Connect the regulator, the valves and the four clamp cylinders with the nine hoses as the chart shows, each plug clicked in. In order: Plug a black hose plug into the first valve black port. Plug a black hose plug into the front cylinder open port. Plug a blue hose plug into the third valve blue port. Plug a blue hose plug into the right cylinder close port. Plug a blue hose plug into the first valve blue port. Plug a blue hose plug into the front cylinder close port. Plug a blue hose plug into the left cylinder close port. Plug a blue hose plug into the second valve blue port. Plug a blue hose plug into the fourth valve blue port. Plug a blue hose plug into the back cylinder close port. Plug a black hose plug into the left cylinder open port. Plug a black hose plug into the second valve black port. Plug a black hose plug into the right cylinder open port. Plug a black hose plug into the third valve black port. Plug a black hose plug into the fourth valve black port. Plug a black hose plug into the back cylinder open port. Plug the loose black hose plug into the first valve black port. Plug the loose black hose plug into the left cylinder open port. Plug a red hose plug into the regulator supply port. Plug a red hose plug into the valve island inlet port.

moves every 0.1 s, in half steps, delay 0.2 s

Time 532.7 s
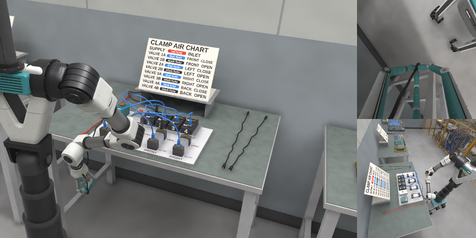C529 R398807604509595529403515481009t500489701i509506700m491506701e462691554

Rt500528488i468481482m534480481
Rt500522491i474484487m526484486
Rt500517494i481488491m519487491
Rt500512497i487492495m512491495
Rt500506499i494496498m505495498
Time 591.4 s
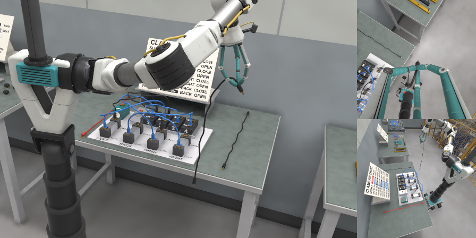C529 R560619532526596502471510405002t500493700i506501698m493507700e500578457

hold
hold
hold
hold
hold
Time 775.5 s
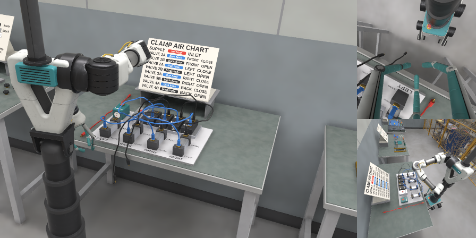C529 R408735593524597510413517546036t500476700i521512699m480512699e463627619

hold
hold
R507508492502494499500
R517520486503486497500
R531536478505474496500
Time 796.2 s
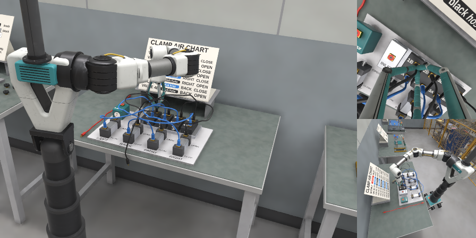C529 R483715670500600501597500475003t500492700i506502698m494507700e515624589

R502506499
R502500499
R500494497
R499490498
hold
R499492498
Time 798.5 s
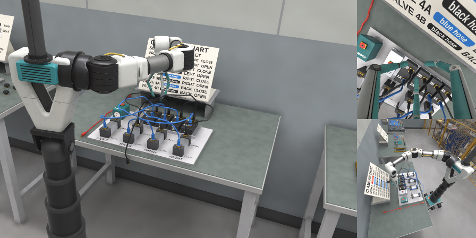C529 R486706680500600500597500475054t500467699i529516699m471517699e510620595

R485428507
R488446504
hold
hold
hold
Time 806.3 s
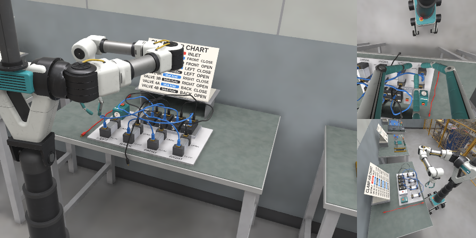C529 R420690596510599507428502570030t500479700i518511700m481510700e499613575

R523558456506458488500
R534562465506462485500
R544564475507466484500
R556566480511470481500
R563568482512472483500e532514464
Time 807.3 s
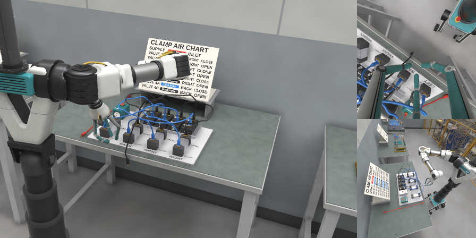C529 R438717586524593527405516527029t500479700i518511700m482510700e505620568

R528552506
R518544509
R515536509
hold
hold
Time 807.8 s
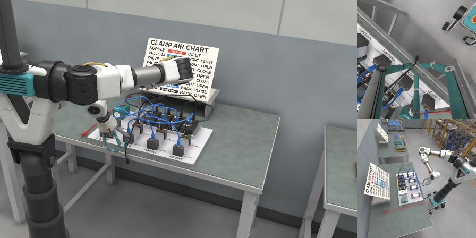C529 R447729587527591533404521521029t500479700i518511700m482510700e507624565

hold
hold
R500504503
R502508509t500502500i499499500m501499500
R507516515t500501500
R511520520t500502500i498499500m502499500e503490497
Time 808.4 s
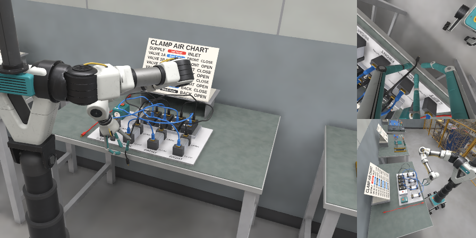C529 R448731588527591533404521521029t500479700i518511700m482510700e508625564

R512518521e500488500
R509514518i498499500e500484503
R506508513t500501500e502488499
R505504509e503488497
Re503490497
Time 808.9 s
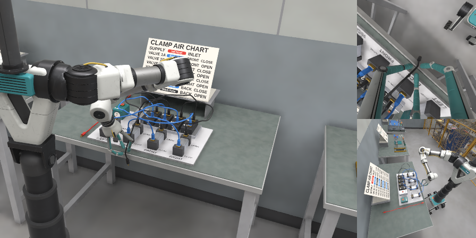C529 R450735591527591533404521521025t500481700i516509699m484509700e507624565

hold
hold
R497496500t500502500i499500500m501499500
Rt500501500
Rt500503500i498499500m502499500
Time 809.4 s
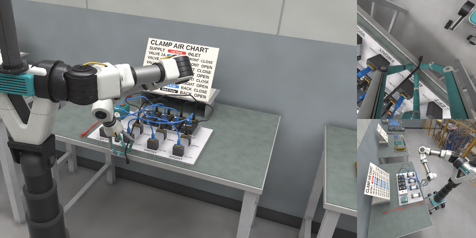C529 R451736593527591533404521521023t500482700i515509699m484509700e507622565

Rt500506500i496497500m504498500
Rm504498500
Rt500504500i496498500m504498500
Rt500503499i496498499m503498499
Rt500508497i490495496m509495496
R497498497t500512495i486492494m513492494
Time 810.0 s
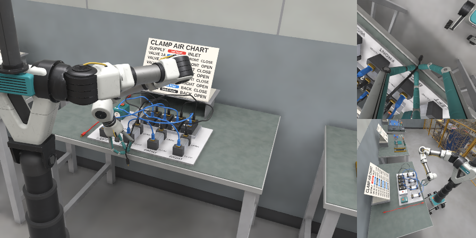C529 R451736593527591533404521521011t500489700i511506700m489506699e507622565

R495498494t500510497i489493495m511494496
R493500488i489493496
R488502482t500510497m511493496
R485506479t500509497i490493496m510493496
R485508476t500508497i492494496m509494497
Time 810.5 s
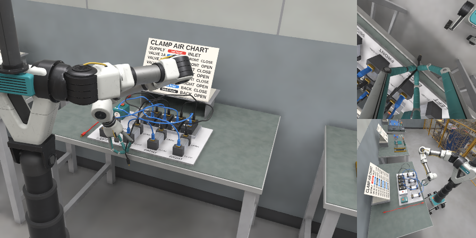C529 R451736592526591533404520521005t500492699i507505699m492505698e507622566

R490510478t500506498i494495497m507495498
R492508483t500505498m506496498
Ri495496498m505497499
Rt500504499i496497498m504497499
hold
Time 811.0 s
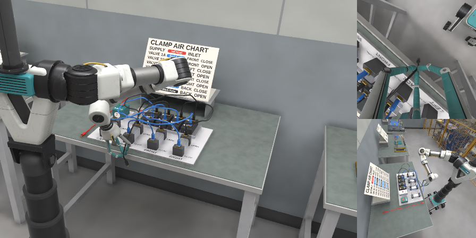C529 R449738588526591533404521520005t500492699i507505699m492505698e505625567

hold
R499498498i497497499m504498499
Rt500503499i498498499m503498499
R499498498498502501500m502498499
R496498498495508504500i499498500m501499500
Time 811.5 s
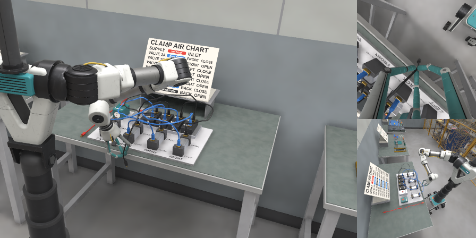C529 R449738588526591533404521521005t500492699i507505699m492505699e505625567

R493498501490516510500t500502500
R493496503487522516500i499499500
R492496506486528521500
R492494506485530523500
R492494506483532524500i500499500
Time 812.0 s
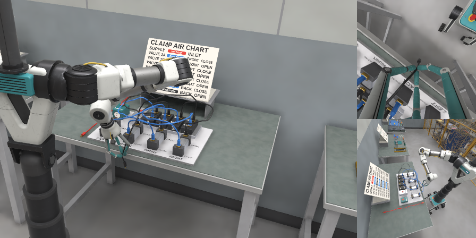C529 R448738588524594525405516528006t500491700i508505699m491506699e506625566

R492494506482532525500m501499500
R494496505482532525500e525486464
R493496503482532525500e517472476
R493496503483530524500e506450495
R491494505483530524500e491428515
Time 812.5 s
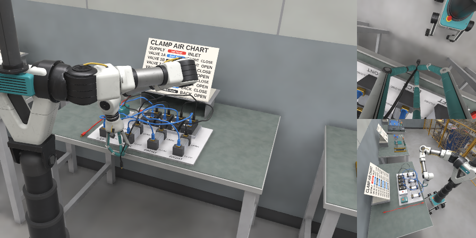C529 R447738588513599511411506546006t500491700i508505699m491506699e511623559

R493500503485526520500m500499500
R491504502490520513500
R491516495493512508500e500502503
R488522492e500514503
R487524490
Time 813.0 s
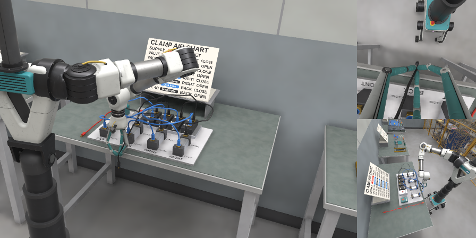C529 R444738589499600499422500562006t500492700i508505699m491506699e511613560

R487524490
R490522490
R491518492
R492512493
hold
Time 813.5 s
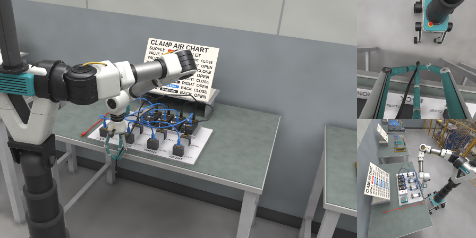C529 R442743587497600497423500564006t500492700i508505699m491506700e509616563

hold
hold
hold
Rt500501500
Rt500499500i501500500
Rt500497500i502501500m499499500
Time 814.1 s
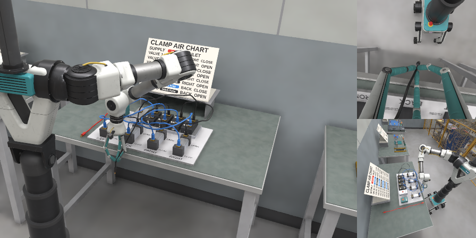C529 R442745586497600498423499564006t500492700i508505699m491506700e509617563

hold
Rm499500500
hold
R496500498
R496502498
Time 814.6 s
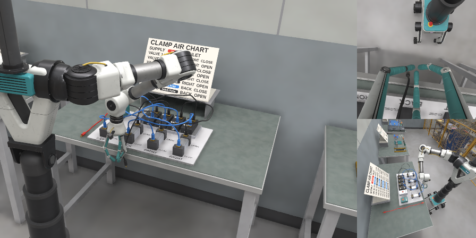C529 R442745586497600497423499564010t500489700i510506699m490505700e509617563

R496504498
hold
hold
hold
hold
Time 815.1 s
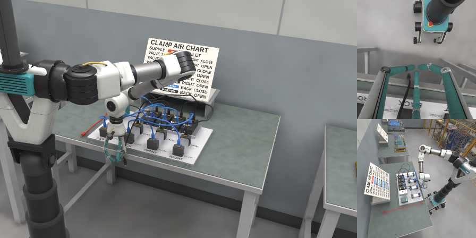C529 R441746586497600497423499564010t500489700i510506699m490506700e508618564

hold
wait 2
R496492498503496495500t500499500i501501500m499501500
R496486498507490492500t500497500i502501500m498501500
R493476498511482486500i503501500m498501500
R493468498515474480500i502501500
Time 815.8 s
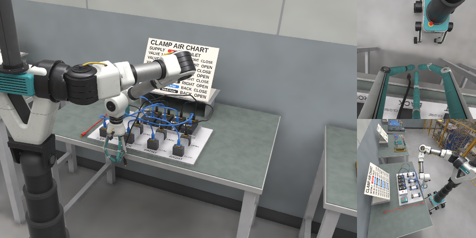C529 R442746586498600498423500564010t500488700i510506699m490506700e508617564

R493462498517470476500t500497500i503501500m498502500
R493462501517470473500t500498500i502501500
R495464504517470473500t500497500i503502500m497502500
R499468508517470473500
R504472515515470475500t500497500i502502500m497501500
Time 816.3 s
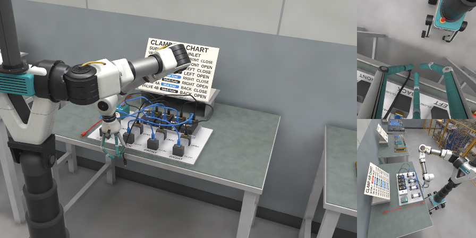C529 R442739587512599510413506548019t500484700i514508699m486508700e503613570

R508478517517470476500
R511484520514476479500i501501500
R514492520510482484500i501500500
R516498520505490491500
R518504519t500501500i499499500m501500500
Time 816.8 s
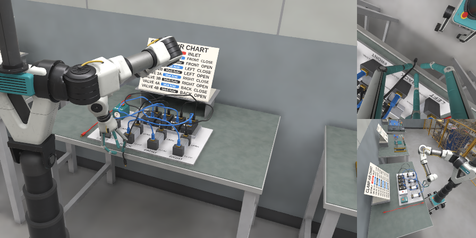C529 R444734591524594524406516531026t500480700i517510700m483510700e495609578

R518506516502498499500
R519504513
R513502510
R508500507
R503500503
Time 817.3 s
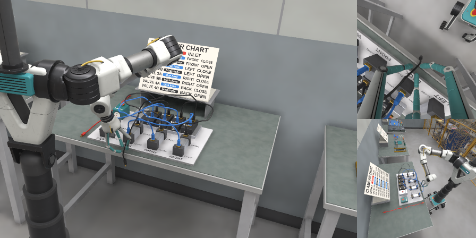C529 R448735595526593526406518528024t500481700i516509699m484509700e495608578

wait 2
Rt500502500i499499500m501499500
Rt500501500
Rt500503500i498499500m503498500
Rt500506500i496498500m505497500
Ri496498500
Rt500501500i499500500m501499500
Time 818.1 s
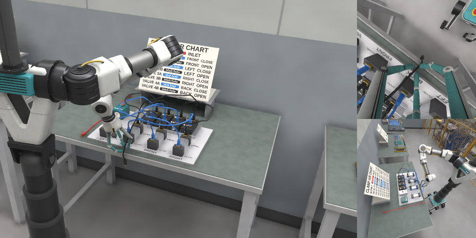C529 R449735596526593527406518528021t500483700i515508699m485508700e496608577

Rt500506498i493496498m507496498
R495498497498506504500t500501500i498499500m501499500
R492500493496512508500
R490500490491522515500
R487502487488528520500
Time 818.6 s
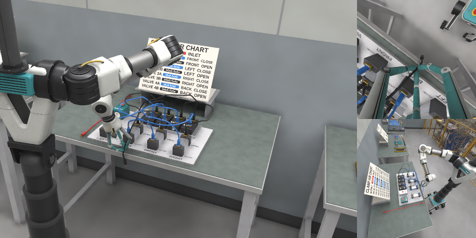C529 R449735596526593526406518528007t500490699i509506699m492505699e496608577

R486502486486532524500
R483502485485534525500
R484502487485534525500
R483504485485532525500
R485508484488528523500
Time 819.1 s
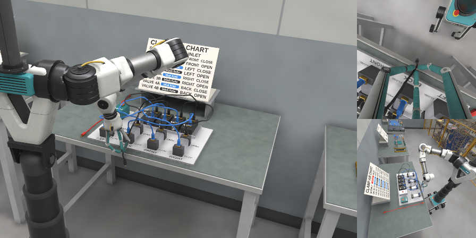C529 R447736593518597516410510543009t500489700i510506699m490505700e502609571

R483512483491522518500
R483520485495514509500
R484522487
R488518492
hold
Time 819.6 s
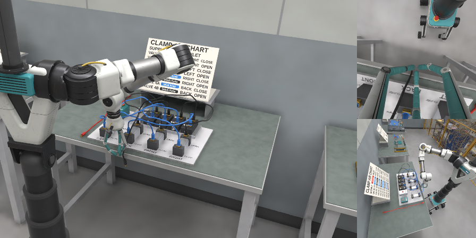C529 R443738590505600505420501560009t500489700i510506699m490505700e507612566

R496502498
hold
hold
hold
hold
R497496497503494497500t500499500i501500500m499501500
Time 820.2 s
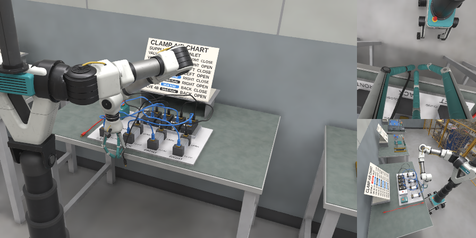C529 R441741589504600504421501561009t500489700i510506699m490505700e506614567

R497492497505488493500t500498500i502501500m498502500
R496484498509480485500t500496500i503502500m497502500
R495478497512474480500t500498500i502501500m498501500
R496476498514468476500t500496500i504502500m497502500
R497476497515468475500t500498500i502501500m498501500
R502480499514466473500t500496500i503502500m496502500
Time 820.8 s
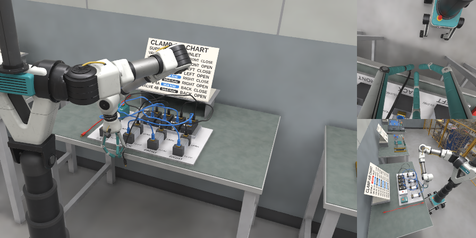C529 R442740589508599507417503555015t500486700i512507699m488507700e503613570

R505484503515468475500t500498500m498501500
R509488508512472477500t500497500i503502500m497502500
R513492513511476481500
R515498516
R517504517t500501500i499499500m501499500
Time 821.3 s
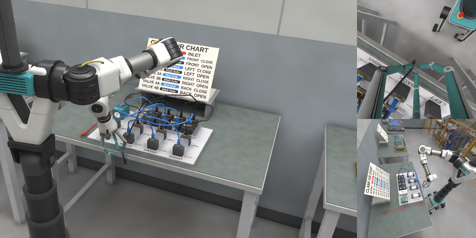C529 R443736590522595521407513535024t500481700i516509699m484509700e495610578

R517506517i499499500m501499500
R515504516502498499500t500502500i498499500m502499500
R512504511
R506502508
hold
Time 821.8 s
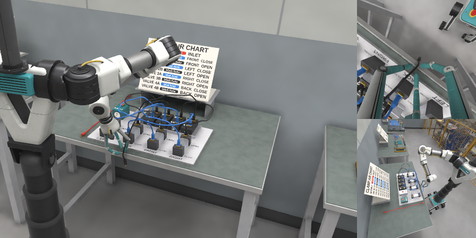C529 R447736594526593526406518528025t500481700i517509699m483509700e494609579

R501500502
hold
Rt500501500
hold
Rt500504500i498499500m503498500
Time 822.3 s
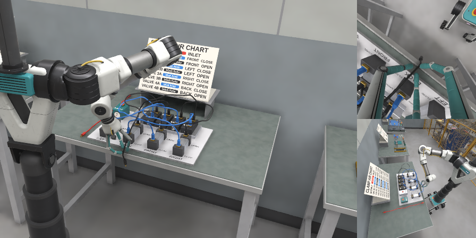C529 R448737595526593527406518528023t500482700i516509699m484509700e495609578

Rt500506500i496498500m505497500
Rt500506500i496498500
Rt500506500i496498500m505497500
Rt500506500i496497500m505497500
Rt500506500i496497500m505497500
Rt500507499i496497500m505497499
